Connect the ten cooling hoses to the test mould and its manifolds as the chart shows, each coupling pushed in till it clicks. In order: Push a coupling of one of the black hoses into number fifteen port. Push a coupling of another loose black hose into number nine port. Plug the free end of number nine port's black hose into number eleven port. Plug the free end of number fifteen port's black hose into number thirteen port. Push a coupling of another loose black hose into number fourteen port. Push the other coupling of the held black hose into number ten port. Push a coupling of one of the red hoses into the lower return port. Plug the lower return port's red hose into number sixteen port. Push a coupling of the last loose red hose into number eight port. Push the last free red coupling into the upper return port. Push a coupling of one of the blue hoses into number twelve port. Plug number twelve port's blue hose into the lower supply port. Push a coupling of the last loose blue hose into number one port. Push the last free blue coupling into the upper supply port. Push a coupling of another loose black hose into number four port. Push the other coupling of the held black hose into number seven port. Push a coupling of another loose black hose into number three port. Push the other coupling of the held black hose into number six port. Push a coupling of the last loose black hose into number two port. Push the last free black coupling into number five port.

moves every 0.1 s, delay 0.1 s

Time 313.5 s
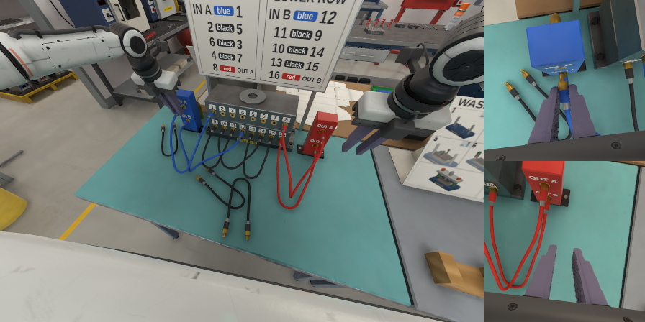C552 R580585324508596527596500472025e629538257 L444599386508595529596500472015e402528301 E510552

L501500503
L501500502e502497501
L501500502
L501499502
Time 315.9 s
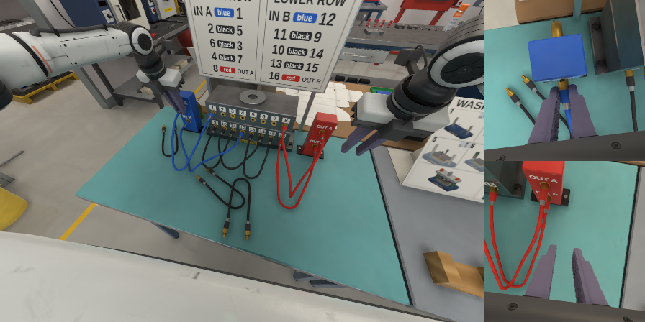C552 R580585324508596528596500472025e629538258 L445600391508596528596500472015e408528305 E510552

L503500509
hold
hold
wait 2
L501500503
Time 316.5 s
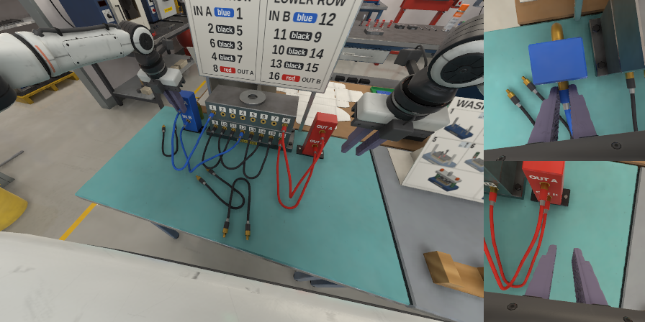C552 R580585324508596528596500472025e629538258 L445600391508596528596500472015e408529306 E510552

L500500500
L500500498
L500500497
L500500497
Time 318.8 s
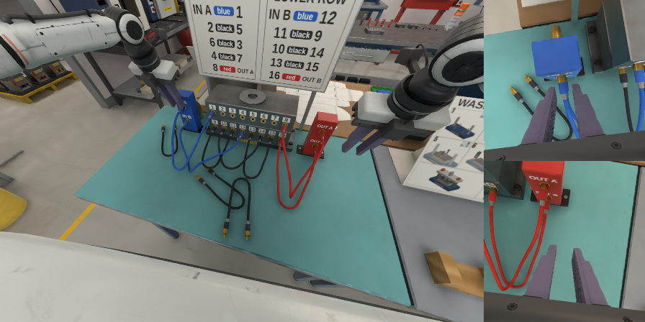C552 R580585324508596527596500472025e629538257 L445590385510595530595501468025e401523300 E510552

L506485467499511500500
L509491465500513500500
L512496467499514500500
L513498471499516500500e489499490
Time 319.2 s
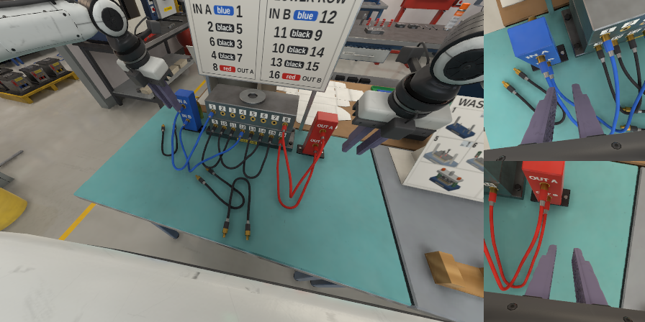C552 R580585324508596527596500472025e629538257 L448585371515595528587501451025e393522293 E510552

L515501475499518500500
L516503478499518499500
L517503480499518500500
L517503480499518500500
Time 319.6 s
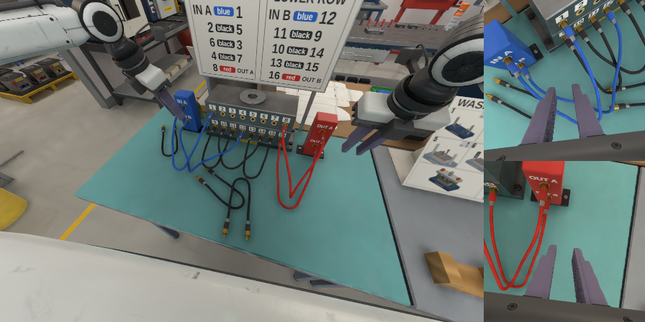C552 R580585324508596527596500472025e629538257 L455586361521595522571500430025e390524291 E510552

L517502480499518500500
L517501480499518500500
L517502480500518500500e501498501
L517503479500518500500
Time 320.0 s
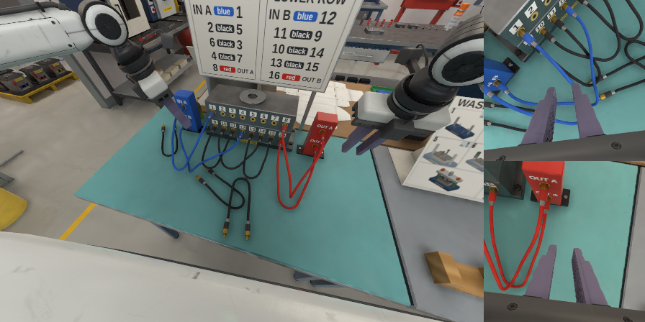C552 R580585324508596527596500472025e629538257 L462587352526595515549500413025e390524291 E510552

L516502479500518500500
L516502479499518500505
L516503479499518500500
L516504478500518500500
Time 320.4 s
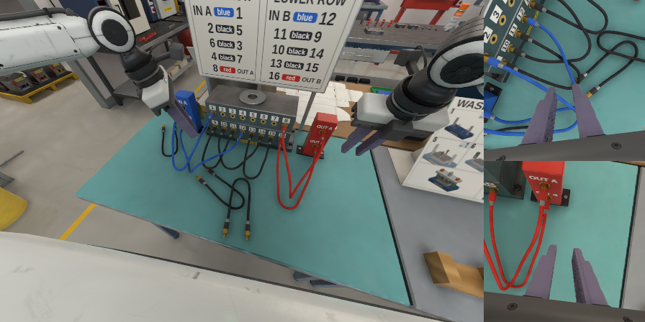C552 R580586324508596527596500472025e629538257 L470589343529595507523500403025e391525292 E510552

L516504478500518500500
L517503479500518500503
L516504480500518500500e508498506
L515504480500518500500
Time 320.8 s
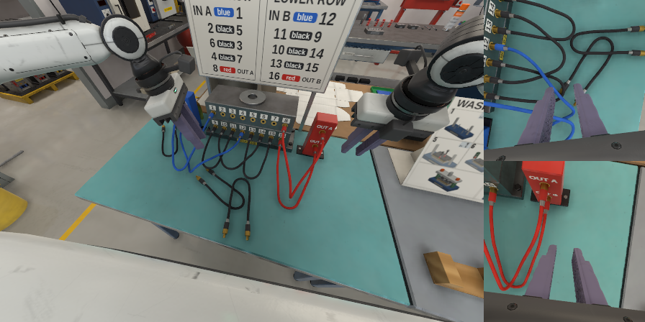C552 R580585324508596527596500471025e629538257 L477590333529596499495501400028e394525294 E510552

L515503481499518500500
L514503481499518500500
L513503482500518500500
L513503483500518500500
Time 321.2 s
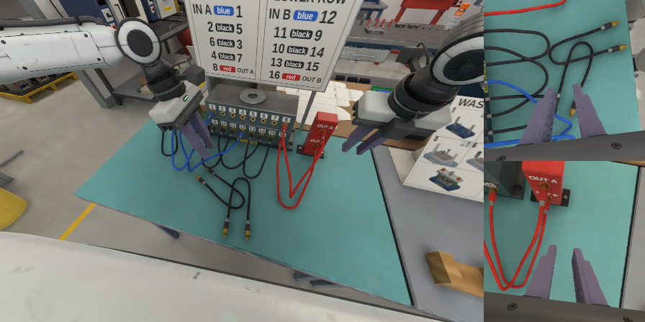C552 R580585324508596527596500471025e629538257 L483591325528596491468500405028e397525297 E510552

L513503483500518500504
L512503483500518500500e511498508
L512502484500518500500
L512501485500518500500
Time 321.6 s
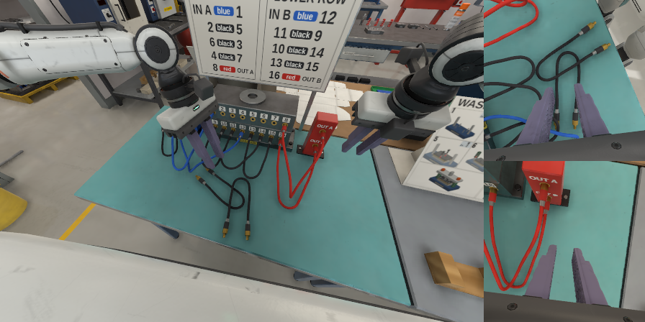C552 R580585324508596527596500472025e629538257 L489593318524596484443500418032e403525301 E510552

L512502485500518500500
L512503484500518500500
L512504483499518500500
L512504483499518499500
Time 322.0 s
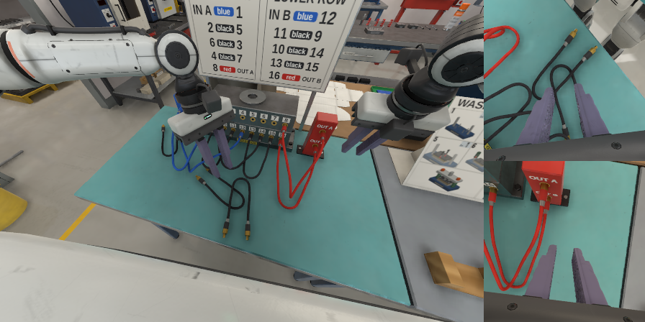C552 R580585324508596527596500471025e629538257 L494594311518596477423500437032e410526305 E510552

L512503484500518499500e516499508
L512503484500518500500
L512505484500518500500
L513509483500518500500
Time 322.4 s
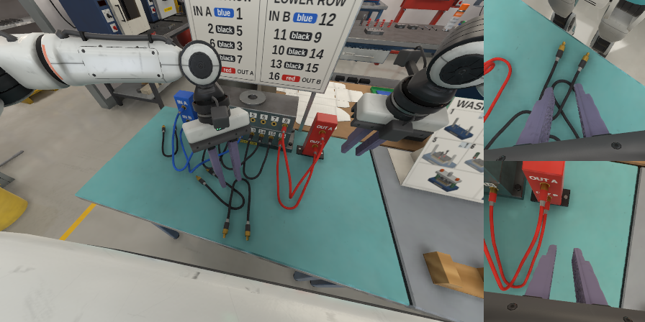C552 R580586324508596527596500471025e629538257 L499596304512596473408500461032e417527309 E510552

L513514482500517500500
L513518482500517500500
L514522482500518500500e525507507
L515525483500517500500
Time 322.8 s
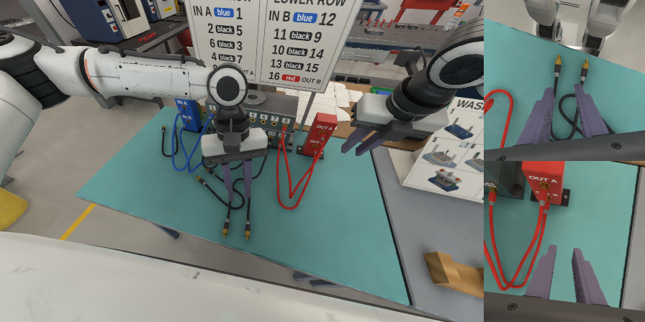C552 R580585324508596527596500471025e629538257 L505603295503596471401500487032e428530313 E510552

L513528485500514499500
L510530486500511499500
L505530488500507500500
L502527491500504500500
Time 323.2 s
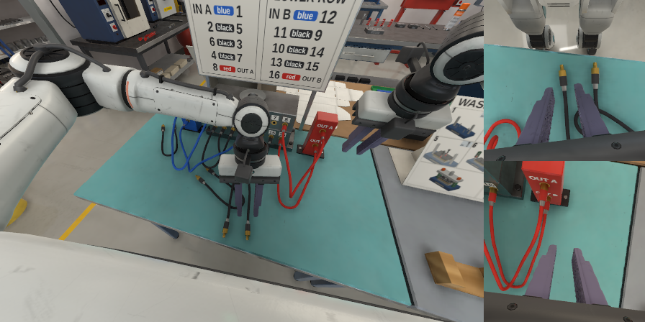C552 R580585324508596527596500471025e629538257 L510616289498595470400500505032e437536315 E510552

L500519494
L500510497
L500504499
L500501499
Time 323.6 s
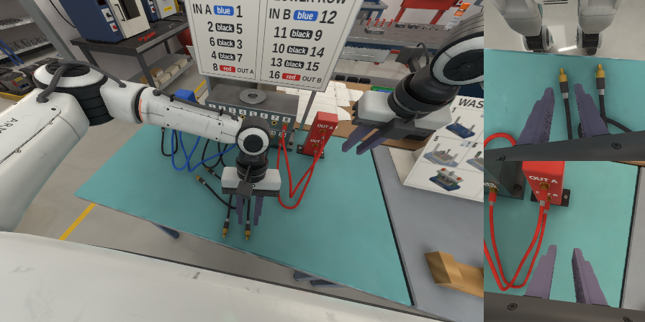C552 R580585324508596527596500472025e629538257 L510621288498595470400500506032e438540315 E510552

hold
hold
hold
L500502500
L500505499
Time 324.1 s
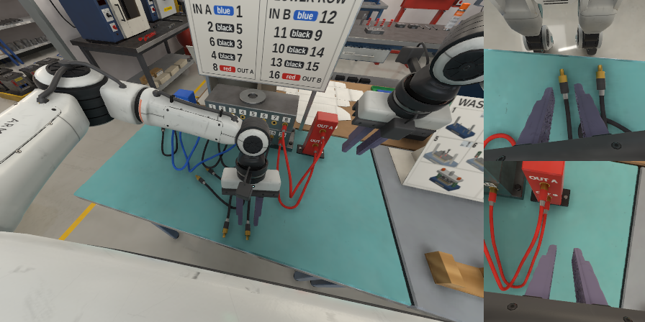C552 R580585324508596527596500472025e629538257 L510622287498596470400500506032e438540315 E510552

L500510497e502502500
L500513497
L500515497
L500514496
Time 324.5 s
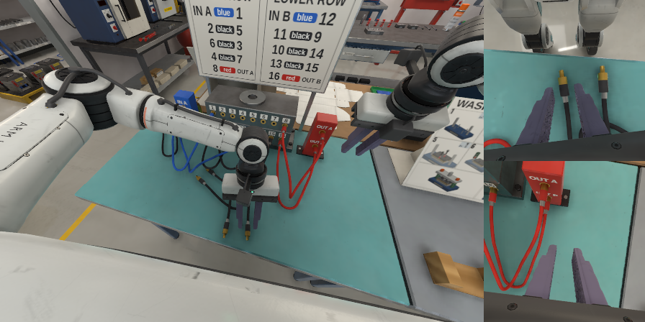C552 R580586324508596527596500472025e629538257 L510628286498595470400500506032e439543315 E510552

L500510498
L500506498501500500500
L500504499
L500503499
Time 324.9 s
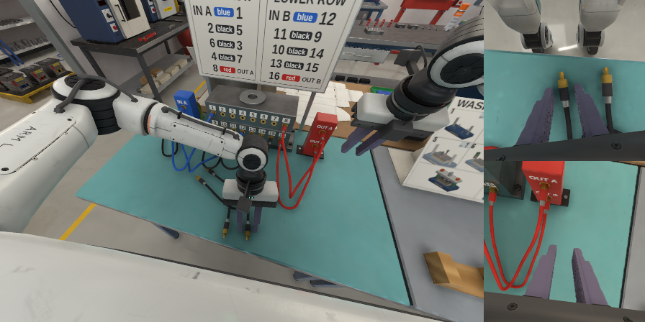C552 R580586324508596527596500472025e629538257 L510631285498596471400500506032e440545314 E510552

L500502499
L500502499
L500502499
hold
hold
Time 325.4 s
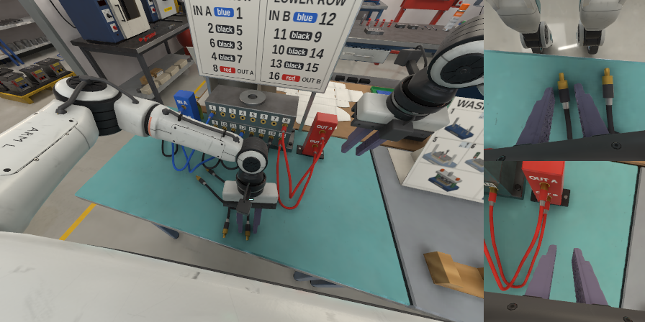C552 R580586324508596527596500472025e629538257 L510632285498596471400500506032e440545314 E510552

L500501500499500500468
hold
L500501500500500500500
hold
hold
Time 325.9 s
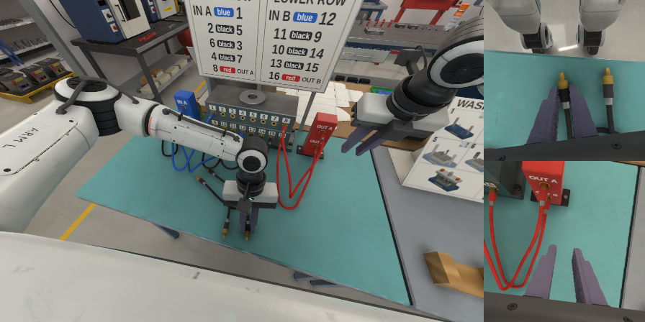C552 R580586324508596527596500472025e629538257 L510632285498596471400500506015e439545314 E510552

hold
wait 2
L500498500
L500493501
L501484502
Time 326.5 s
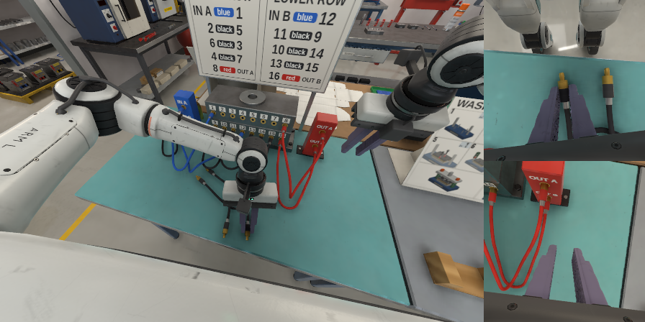C552 R580586324508596527596500472025e629538257 L510631285498596471400500506015e439545314 E510552

L501477503500499500500
L501471504500498500500e495481501
L500469505500497500500
L500468506500495500500
